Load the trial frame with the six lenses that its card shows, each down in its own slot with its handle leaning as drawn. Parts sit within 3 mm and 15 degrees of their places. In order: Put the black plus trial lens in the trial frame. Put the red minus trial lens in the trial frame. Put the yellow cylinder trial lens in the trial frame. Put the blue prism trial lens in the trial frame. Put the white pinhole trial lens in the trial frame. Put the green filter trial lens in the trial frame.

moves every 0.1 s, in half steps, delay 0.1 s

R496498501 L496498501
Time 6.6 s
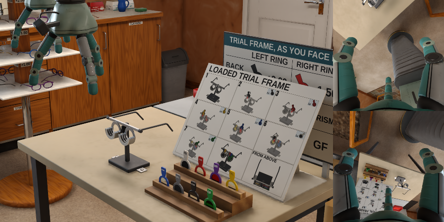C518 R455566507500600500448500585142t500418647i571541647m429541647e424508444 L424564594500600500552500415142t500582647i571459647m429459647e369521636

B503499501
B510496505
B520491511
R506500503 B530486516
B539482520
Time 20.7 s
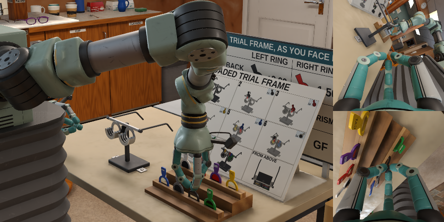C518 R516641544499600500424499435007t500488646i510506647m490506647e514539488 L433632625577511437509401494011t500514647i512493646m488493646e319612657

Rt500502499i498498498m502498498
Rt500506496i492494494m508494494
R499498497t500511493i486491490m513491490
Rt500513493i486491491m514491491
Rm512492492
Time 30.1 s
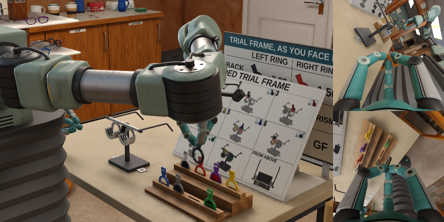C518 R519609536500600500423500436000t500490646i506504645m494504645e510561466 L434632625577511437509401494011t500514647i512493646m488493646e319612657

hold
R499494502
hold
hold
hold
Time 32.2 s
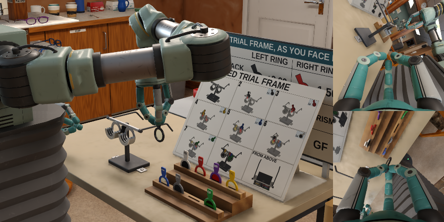C518 R494608567509599489424500435000t500490646i506504645m494504645e519554510 L433632625577511437509401494011t500514647i512493646m488493646e319612657

R441502574494500493500
R443500575494500493500
R444500575494500493500
R445500574494500493500
R446500572490500492500
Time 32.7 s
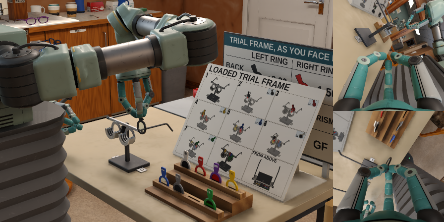C518 R482608583514598484424500435000t500490646i506504645m494504645e514552535 L433632626577511437509401494011t500514647i512493646m488493646e319612657

R446500570489500490500
R448500570485500488500
R449502569486500486500
R452506567486500486500
R453508564488500487500
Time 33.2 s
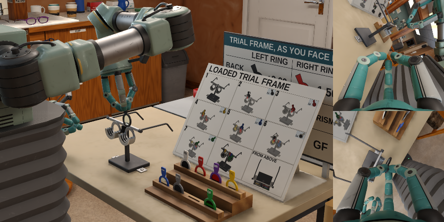C518 R471608599521594475424500435000t500490646i506504645m494504645e502548559 L433632626577511437509401494011t500514647i512493646m488493646e319612657

R458510557489500490500
R462510552489500490500
R466512547491500490500
R469514544490500492500
R475520540492500493500
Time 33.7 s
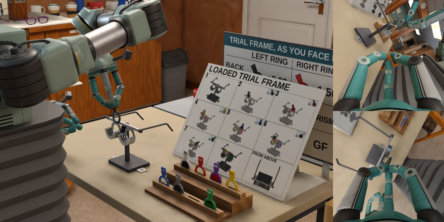C518 R462611611529590466424500436000t500490646i506504645m494504645e487547575 L433632626577511437509401494011t500514647i512493646m488493646e319612657

R481522534494500493500
R488516521
R495508509
hold
hold
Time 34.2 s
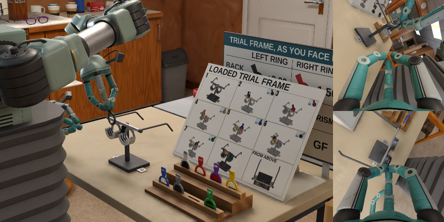C518 R458615618532587462423500436000t500490646i506504645m494504645e477548583 L433632626577511437509401494011t500514647i512493646m488493646e319612657

hold
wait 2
R500498496
R502498494
hold
hold
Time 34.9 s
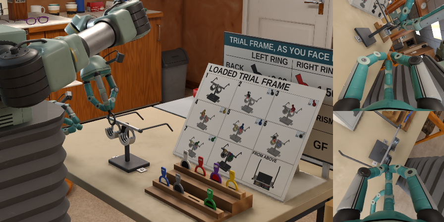C518 R458615618532587462424500435000t500490646i506504645m494504645e477548583 L433632626577511437509401494011t500514647i512493646m488493646e319612657

hold
hold
R501500496498498499500
R503502497498496499500
R504504495499494497500e496510505
R504506495500494496500
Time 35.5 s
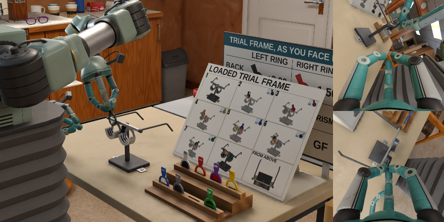C518 R459616618534586462425500434000t500490646i506504645m494504645e477549583 L433632626577511437509401494011t500514647i512493646m488493646e319612657

R504508495500494496500
R503508497
R503508497
R501508496
R501508496
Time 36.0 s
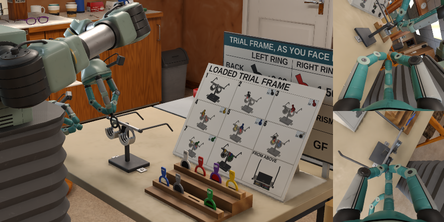C518 R460617618536585463427501432000t500490646i506504645m494504645e477550583 L433632626577511437509401494011t500514647i512493646m488493646e319612657

R499508497
hold
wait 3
R500498496
R501500496
R501504496
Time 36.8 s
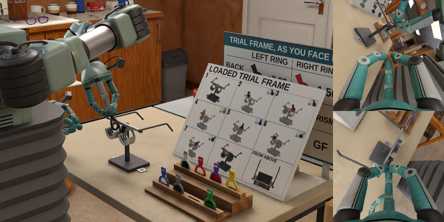C518 R460619618536585463427501432000t500490646i506504645m494504645e477551583 L433632626577511437509401494011t500514647i512493646m488493646e319612657

R501506498498500499500
R501506498
R499506497
R499506497
R499506497
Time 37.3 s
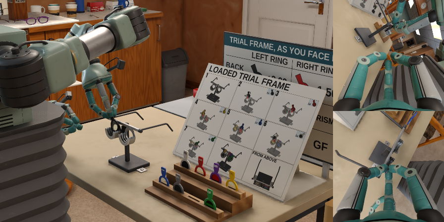C518 R460621618536585462427501432000t500490646i506504645m494504645e477553584 L433632626577511437509401494011t500514647i512493646m488493646e319612657

R500506496
R500504496
hold
R500504496
hold
hold
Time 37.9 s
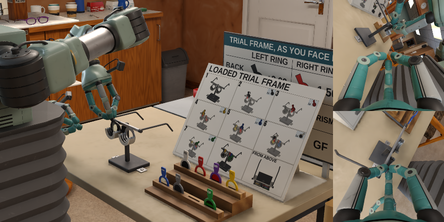C518 R460621618537585462427502432000t500490646i506504645m494504645e477553584 L433632626577511437509401494011t500514647i512493646m488493646e319612657

Rt500506497i493496496m507496496
Rt500499500i500499500m500499500
Rt500498500i501501500m499501500
Rt500497500i502501500m498501500
Rt500496500i503501499m497501499
Rt500494501i505502500m495502500
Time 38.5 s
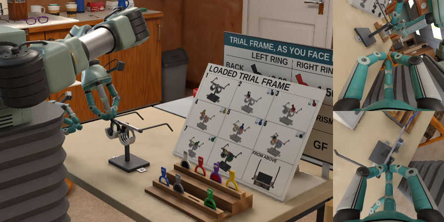C518 R460621618537585462426501432004t500489645i507506645m492506645e477553584 L433632626577511437509401494011t500514647i512493646m488493646e319612657

Rt500493502i507502501m493502501
Rt500492503
Rt500491503
Rt500491503
Rt500491503
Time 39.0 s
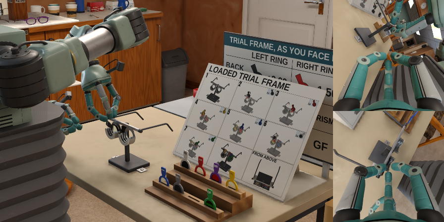C518 R460622618537585462426501432015t500486645i514508646m486508646e477553584 L433632626577511437509401494011t500514647i512493646m488493646e319612657

Rt500494503
Rt500502500
Rt500505499
hold
R500498496501500498500t500498499i505503500m496503500
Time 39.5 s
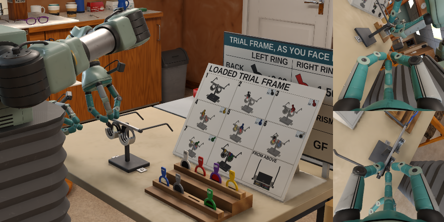C518 R460622618536585462427501432018t500482647i514508646m486508646e477554584 L433632626577511437509401494011t500514647i512493646m488493646e319612657

R497496497501502496500t500486499i512507500m488507500
R495496496505504493500t500475499i518511501m482511501
R492494497507508492500t500475500i521512501m479512501
R492494497510508491500t500485500
R492494497510510489500
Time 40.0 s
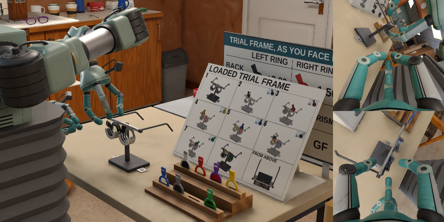C518 R459622618539585463424507435068t500456647i535520647m465520647e476553584 L433632626577511437509401494011t500514647i512493646m488493646e319612657

R495494496510512489500
R495496496511514487500
R495498496513514488500
R495502496514514486500
R497508497514514486500
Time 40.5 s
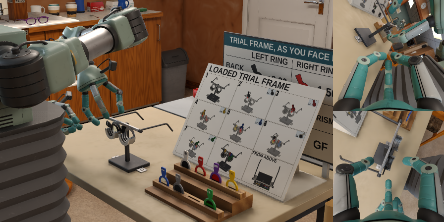C518 R458621618543584467420519443074t500455647i539522647m462522647e476553585 L433632626577511437509401494011t500514647i512493646m488493646e319612657

R498518495512514485500
R500526496512514485500
R500528496512512485500
R504524495511510487500
R510520495507508492500
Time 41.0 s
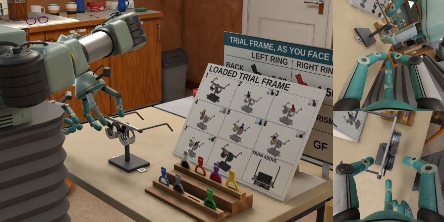C518 R458626618549582469418531453074t500455647i539522647m462522647e475556586 L433632626577511437509401494011t500514647i512493646m488493646e319612657

R518514496e505506498
R521508495
R517502494
R515498488
R511494487
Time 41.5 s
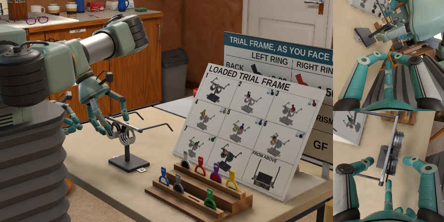C518 R462629617550581470417534456074t500455647i539522647m462522647e476558585 L433632626577511437509401494011t500514647i512493646m488493646e319612657

hold
R505494493
hold
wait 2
R499496497
R499494497
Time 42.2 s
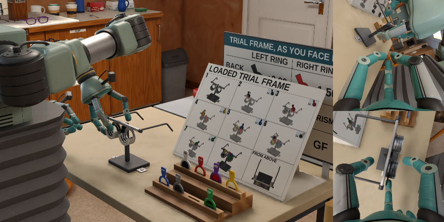C518 R463628616550581470417534456074t500455647i539522647m462522647e478557584 L433632626577511437509401494011t500514647i512493646m488493646e319612657

R497492497
R498490499
R498488499
R498488499
R499488497
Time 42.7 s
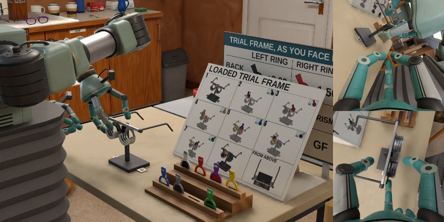C518 R463627617550581470417534456074t500455647i539522647m462522647e477556584 L433632626577511437509401494011t500514647i512493646m488493646e319612657

R499488497
R499486497
R499486497
R499486497
R501486496
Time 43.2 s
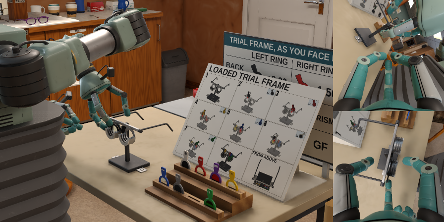C518 R462624617550581470417534456074t500455647i539522647m462522647e477554584 L433632626577511437509401494011t500514647i512493646m488493646e319612657

R501488496
R501488496
R500488496
R500488496
R500490496
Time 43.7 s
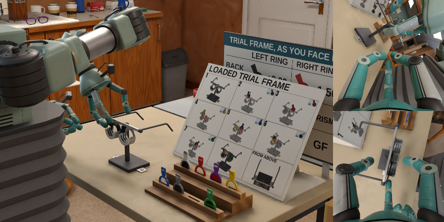C518 R463623617550581470417534456074t500455647i539522647m462522647e477553584 L433632626577511437509401494011t500514647i512493646m488493646e319612657

R500492494
hold
R501496496
hold
hold
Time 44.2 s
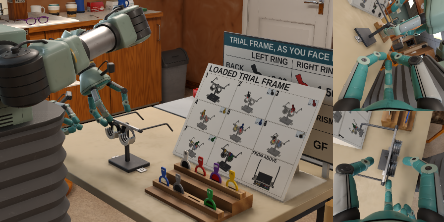C518 R463622616550581470417534456074t500455647i539522647m462522647e477552583 L433632626577511437509401494011t500514647i512493646m488493646e319612657

hold
R500496496
R500494496
R500492496
R500492496
R500490494
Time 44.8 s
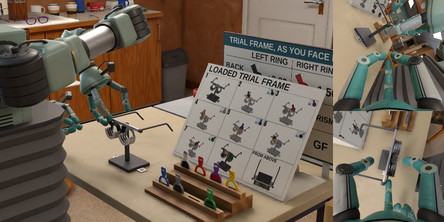C518 R463621616550581470417534456074t500455647i539522647m462522647e477551583 L433632626577511437509401494011t500514647i512493646m488493646e319612657

R502490494
R502490494
R502490494
R502490494
R505490493
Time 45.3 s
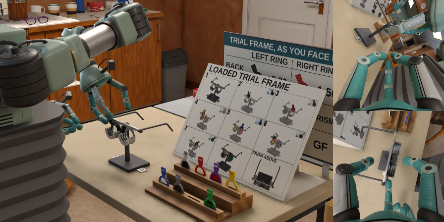C518 R463619616550581470417534456074t500455647i539522647m462522647e478550583 L433632626577511437509401494011t500514647i512493646m488493646e319612657

R505490493
R505490493
hold
R502494494
hold
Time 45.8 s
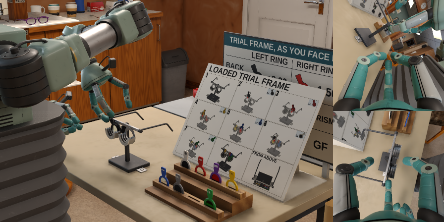C518 R464618615550581470417534456074t500455647i539522647m462522647e478549582 L433632626577511437509401494011t500514647i512493646m488493646e319612657

hold
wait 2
R499498497
R497498497
R497500497
hold
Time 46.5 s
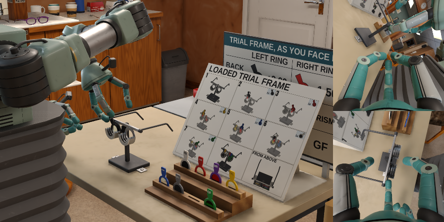C518 R464618615550581470417534456074t500455647i539522647m462522647e479549582 L433632626577511437509401494011t500514647i512493646m488493646e319612657

R499500497
R499500497
R498500499
hold
R499498497
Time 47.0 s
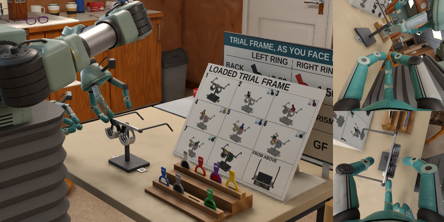C518 R464619615550581470417534456074t500455647i539522647m462522647e478549582 L433632626577511437509401494011t500514647i512493646m488493646e319612657

hold
R500498496
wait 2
R490496498
R481492499
R477482498
R482472496
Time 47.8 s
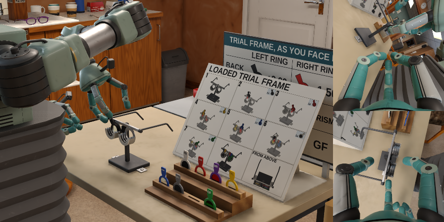C518 R462618616550581470417534456074t500455647i539522647m462522647e477549583 L433632626577511437509401494011t500514647i512493646m488493646e319612657

R489466494502498501500
R494464493503498503500
R502464490504496508500
R507466488505496510500
R513468483504494512500
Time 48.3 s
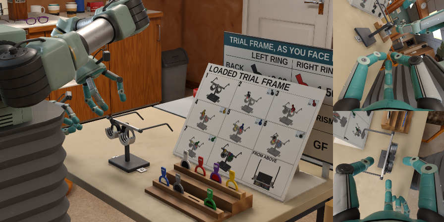C518 R460612615549582471417533455074t500455647i539522647m462522647e477545582 L433632626577511437509401494011t500514647i512493646m488493646e319612657

R515472482504494512500
R513480483
R506488489
hold
hold
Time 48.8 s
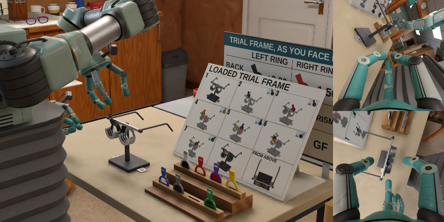C518 R462608613544586475417529453074t500455647i539522647m462522647e483542577 L433632625577511437509401494011t500514647i512493646m488493646e319612657

hold
R512498485503498503500t500504500i496498499m504498499
R525498473504496508500t500512500i489494499m511494499
R539498459506494513500t500512500i489494500m511494500
R543500454505492515500t500512500i490494500m510494500
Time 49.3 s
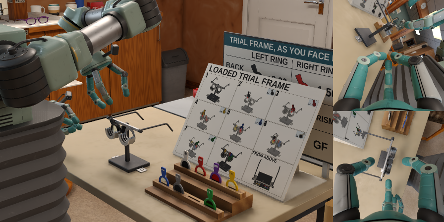C518 R464608611543587476417528452066t500459647i535521646m465520646e486542575 L433632626577511437509401494011t500514647i512493646m488493646e319612657

R547498449507492515500t500512500i490494500m510494500
R549496448506492517500t500504500i498499500m502499500
R554496447508492518500t500505499i494496498m506496498
R561496446508490520500t500503500i497498500m503498500e571524407
R565498445509490521500t500505500i496498500m504498500
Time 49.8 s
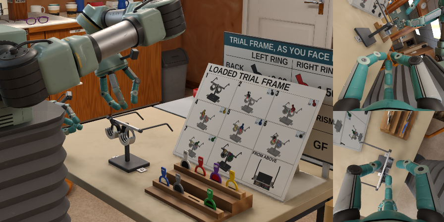C518 R475608601532593484417519448038t500473646i523513646m477513646e503545556 L433632626577511437509401494011t500514647i512493646m488493646e319612657

R570500445509490521500i497499501m502499501
R571502445508490520500t500502499i497498499m503498499
R574504444506490517500t500507497i490494496m510494496
R578506444506492517500t500502499i498498499m503498499
R584512446507492515500t500506498i493496497m506496497
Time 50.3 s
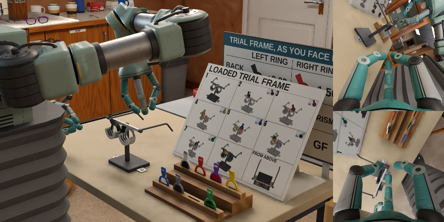C518 R489608590519598491419511443022t500481645i516509645m484509645e515550533 L433632626577511437509401494011t500514647i512493646m488493646e319612657

R587516449505492515500t500497502i504502502m496502502
R588520452506492513500
R583524454506494513500
R579526454506494513500t500498501
R570528455506494513500i501501501m499501501
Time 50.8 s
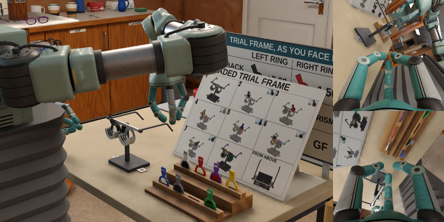C518 R506612581509599496421505439026t500479646i518510646m482510646e519554516 L433632626577511437509401494011t500514647i512493646m488493646e319612657

R561528456506494513500
R549530460505494510500
R537532463504496508500
R530536466
R523542468
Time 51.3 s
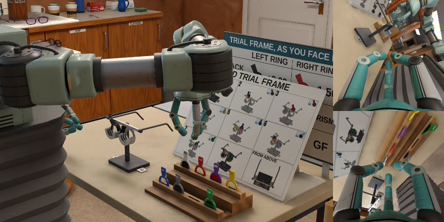C518 R518619573501600500423500436028t500478647i519511647m481511647e520560502 L433632625577511437509401494011t500514647i512493646m488493646e319612657

R518544475
R513544477
R507530486
hold
hold
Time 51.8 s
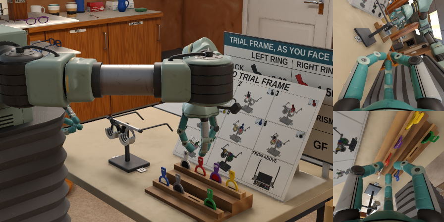C518 R522628567500600500423500436028t500478647i519511647m481511647e519565497 L433632625577511437509401494011t500514647i512493646m488493646e319612657

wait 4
R498496499
hold
hold
R498502499
R498506499
R498510499
R498512499
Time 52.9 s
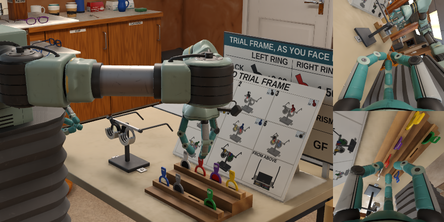C518 R522629567500600500423500436028t500478647i519511647m481511647e519565497 L433632625577511437509401494011t500514647i512493646m488493646e319612657

R498514499
R498514499
R498514499
R498512499
R498510499
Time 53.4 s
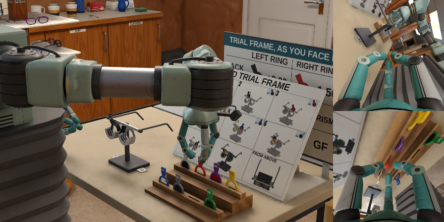C518 R522633568500600500423500436028t500478647i519511647m481511647e520567497 L433632625577511437509401494011t500514647i512493646m488493646e319612657

R498508499
hold
hold
hold
hold
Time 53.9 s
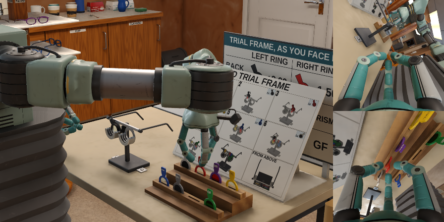C518 R522634568500600500423500436028t500478647i519511647m481511647e520568498 L433632625577511437509401494011t500514647i512493646m488493646e319612657

Rt500505500i495497500m505497500
hold
Rt500505500
Rt500505500i495497500m505497500
Rt500505500i495497500m505497500
Rt500505500i495497500m505497500
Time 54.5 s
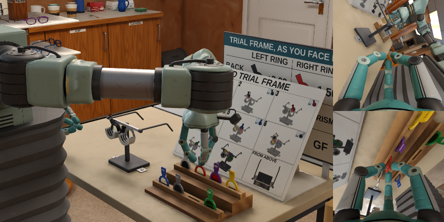C518 R522634568500600500423500436013t500486647i513507647m487507647e520568498 L433632625577511437509401494011t500514647i512493646m488493646e319612657

Rt500505500i495497500m505497500
Rt500505500i495497500m505497500
Rt500501500m505497500
Rt500505497i494496496m506496496
Rt500510494i489492491m511493491
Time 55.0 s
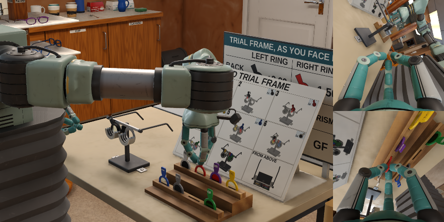C518 R522634568500600500423500436004t500489647i507505648m493505648e520568498 L433632625577511437509401494011t500514647i512493646m488493646e319612657

Rt500514492i484490488m516490488
hold
Rt500513493m514491490
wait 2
R498490499
R498482499
R498474499
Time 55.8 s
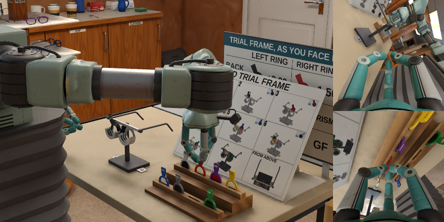C518 R522634568500600500423500436000t500490646i506504645m494504645e520567498 L433632625577511437509401494011t500514647i512493646m488493646e319612657

R499472497
R499470497
R499472497
R499472497
R499470497500498500500
